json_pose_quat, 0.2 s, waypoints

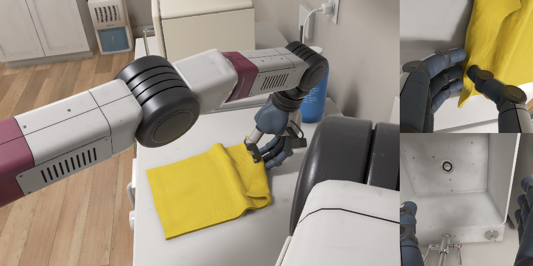R 507 22 547, 0 0 -100, 0 100 0, 126, tips 0 -75 145, 23 74 147, 0 74 147, -23 74 147. L 588 583 342, -29 10 -95, -95 -15 28, 4, tips 0 10 145, 23 -10 146, 0 -12 147, -23 -10 146. Camera 430 -74 901, 3 81 -58, 99 -11 -9
{"right": {"position": [0.507, 0.022, 0.547], "rotation": [0.001, -0.001, 1.000, 0.000], "gripper": 0.126, "thumb": [0.000, -0.075, 0.145], "index": [0.023, 0.074, 0.147], "middle": [0.000, 0.074, 0.147], "ring": [-0.023, 0.074, 0.147]}, "left": {"position": [0.588, 0.583, 0.342], "rotation": [0.060, 0.744, -0.649, -0.145], "gripper": 0.004, "thumb": [0.000, 0.010, 0.145], "index": [0.023, -0.010, 0.146], "middle": [0.000, -0.012, 0.147], "ring": [-0.023, -0.010, 0.146]}}

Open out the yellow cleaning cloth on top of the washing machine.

{"left": {"position": [0.604, 0.586, 0.340], "rotation": [0.030, 0.746, -0.652, -0.130], "gripper": 0.001, "thumb": [0.000, 0.009, 0.145], "middle": [0.000, -0.010, 0.146]}}
